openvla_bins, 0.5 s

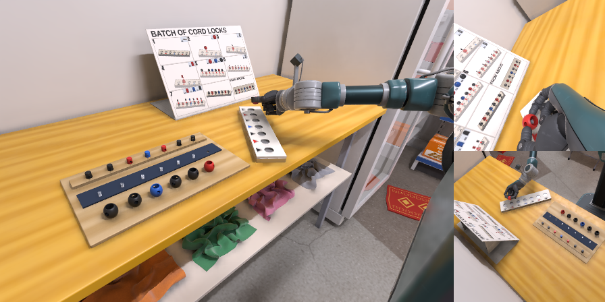R 90 -170 830, -88 2 48, 47 -14 87, 10, tips 18 29 107, 18 64 108, 6 44 65, -10 42 57, -22 41 53. Base. Camera 367, 4 -84 -53

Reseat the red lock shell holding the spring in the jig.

129 130 129 104 156 82 0 128 128 128 128 128 128 128 128 128 128 128 128 128 128 128 128 128 128
